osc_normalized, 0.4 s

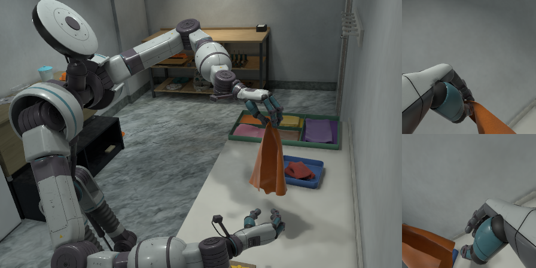R 792 -232 219, 10 99 -14, 99 -10 0, 30, tips 21 32 154, 30 83 154, 6 83 154. L 804 -14 448, 50 -34 -79, -73 33 -60, 0, tips 20 -52 151, 29 -69 154, 6 -68 153. Base. Camera 832 -1209 1024, -21 87 -45, 98 20 -7

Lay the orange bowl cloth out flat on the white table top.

[0.000, 0.000, 0.000, 0.000, 0.000, 0.000, 0.48, 0.000, 0.000, 0.000, 0.000, 0.000, 0.000, 0.000, 0.000, 0.000, -0.009, 0.010, 0.012, 0.011, -0.222, -0.150, 1.00, 0.000, 0.000, 0.000, 0.000, 0.000, 0.000, 0.000, 0.000, 0.000, 0.000, 0.000, 0.000]
